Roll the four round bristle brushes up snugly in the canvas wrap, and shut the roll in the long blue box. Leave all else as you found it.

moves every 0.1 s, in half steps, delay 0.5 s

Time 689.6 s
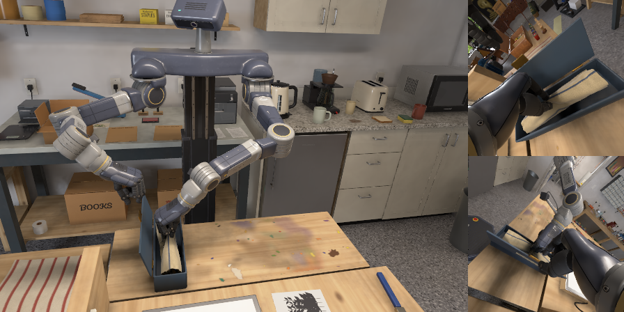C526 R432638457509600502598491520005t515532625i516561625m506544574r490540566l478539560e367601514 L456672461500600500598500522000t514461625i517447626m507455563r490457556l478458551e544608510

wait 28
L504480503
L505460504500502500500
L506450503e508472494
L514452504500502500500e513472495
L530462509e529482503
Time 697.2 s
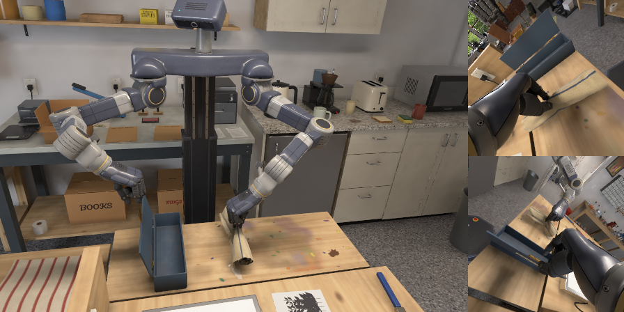C526 R432638457509600502598491520005t515532625i516561625m506544574r490540566l478539560e367601514 L511668471500600500598500519000t514461625i517447626m507455563r490457556l478458551e583610535

hold
hold
hold
hold
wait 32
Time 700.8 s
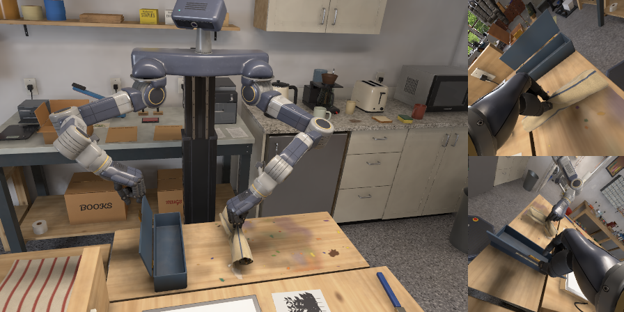C526 R432638457509600502598491520005t515532625i516561625m506544574r490540566l478539560e367601514 L511668471500600500598500519000t514461625i517447626m507455563r490457556l478458551e583610535

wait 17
L511508503
L518520504e503504505
L522524507
L523524506
L522524507500502500500
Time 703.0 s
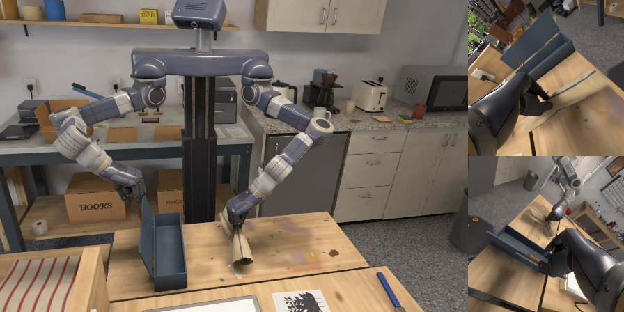C526 R432638457509600502598491520005t515532625i516561625m506544574r490540566l478539560e367601514 L511668471500600500598500519000t514461625i517447626m507455563r490457556l478458551e583610535

R505500506 L521524505
R534502523 L521524505
R564504541 L519522506
R579506551e506506495 L516522505
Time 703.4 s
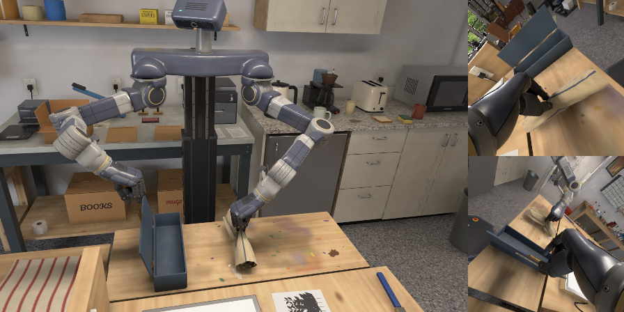C526 R432638457509600502598491520005t515532625i516561625m506544574r490540566l478539560e367601514 L514673472500600500598500519000t514461625i517447626m507455563r490457556l478458551e584611536

R582508552t500499500i500501500 L511522503
R579512551 L508520503
R576518550499500503500t500498500i499503500 L505518502
R575526549e522504477 Lt501491497i500508497m500501503r500501502l500501501
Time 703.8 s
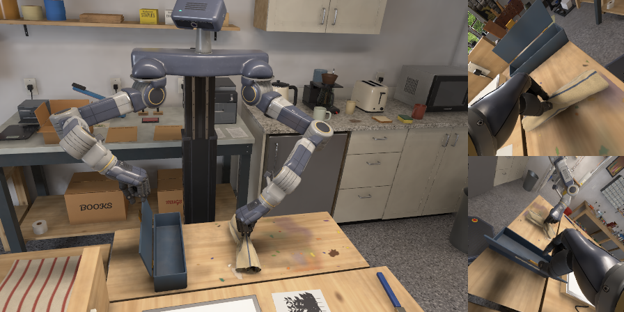C526 R439639461508600502598491520005t515532625i516561625m506544574r490540566l478539560e368603514 L519679473500600500598500518000t514461625i517447626m507455563r490457556l478458551e584615539

R574532547499502503500t500496500i499504500 L499500503t501500498i499498499m500501506r500501504l501502505
R571540544498502505500t500497500 L499482503t501507499i498491500m500502508r500504507l501502506
R568544543498502505500t500496500i500504500 L499462498t501499499i499497500m500501508r500502508l501502507e508476494
R567546542498502505500t500497500 L496454480t501507500i499489499m500500506
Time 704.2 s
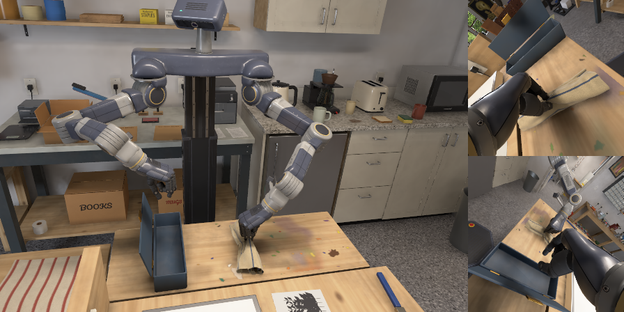C526 R455641470508600502598492520006t515531625i516562625m506544574r490540566l478539560e369604512 L521683473500600500598500518000t514461625i517447626m507455563r490457556l478458551e584617540

R566548540498500505500t500497500i500504500e544510468 L488460459t500501500i500497499m500500502
R565548534e547512469 L482474440t500509500i499491500m500499502l500500501
R563546526498500501500 L478486428t500503500i500497500r500500501
R560546520498502501500 L478492424t500508500i499492500
